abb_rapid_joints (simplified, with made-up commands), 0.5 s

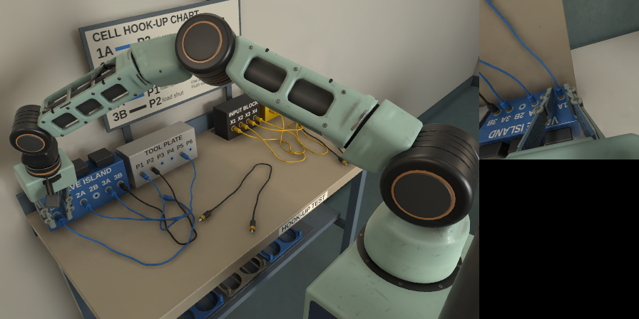R joints -11 66 39 61 -59 53 59, 685 322 56, 34 0 -94, 0 100 0, 25. Torso joints 413. Base. Camera -83 446 620, 61 -56 -55, -69 -72 -4
MoveAbsJ [-11.3,66.4,39.3,61.4,-58.9,52.8,59.2], v10, fine, tool0;
g_MoveTo 24.9;
Set_torso [412.7];
Set_base [0.0,0.0,0.0];

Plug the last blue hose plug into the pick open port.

MoveAbsJ [-8.0,54.7,38.5,76.4,-55.9,52.7,69.3], v150, fine, tool0;
g_MoveTo 27.9;
